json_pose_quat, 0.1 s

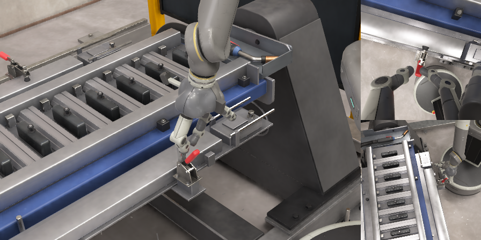R 496 -41 109, 17 -11 -98, -55 -84 0, 13, tips 0 -29 176, 30 124 157, 0 7 178, -30 124 157. Camera 404 1099 943, 8 -82 -56, -100 -6 -6
{"arm": {"position": [0.496, -0.041, 0.109], "rotation": [0.029, 0.953, -0.284, 0.100], "gripper": 0.013, "thumb": [0.000, -0.029, 0.176], "index": [0.030, 0.124, 0.157], "middle": [0.000, 0.007, 0.178], "ring": [-0.030, 0.124, 0.157]}}

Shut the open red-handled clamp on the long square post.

{"arm": {"position": [0.497, -0.041, 0.109], "gripper": 0.008, "thumb": [0.000, -0.024, 0.176], "index": [0.030, 0.125, 0.157], "middle": [0.000, 0.007, 0.179], "ring": [-0.030, 0.125, 0.157]}}
